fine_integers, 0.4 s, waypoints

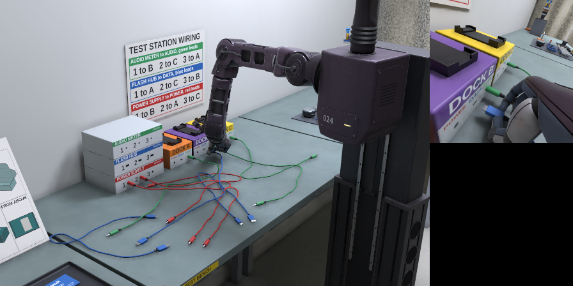R 29 -624 866, 7 -42 -90, -97 -25 5, 3, tips 16 27 90, 16 48 92, 6 38 54, -8 36 48, -18 35 44. Base. Camera 1203 818 1642, -59 -72 -37, -77 63 1
2884,-62410,86590,22251,-16978,4542,289,1569,2712,9040,1564,4769,9198,553,3752,5407,-829,3616,4839,-1780,3466,4406,0,0,0

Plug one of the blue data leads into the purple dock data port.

3123,-63734,86656,22068,-17161,4696,0,1613,3219,8857,1634,4379,8969,555,3751,5416,-832,3615,4828,-1796,3475,4418,5,-2,0
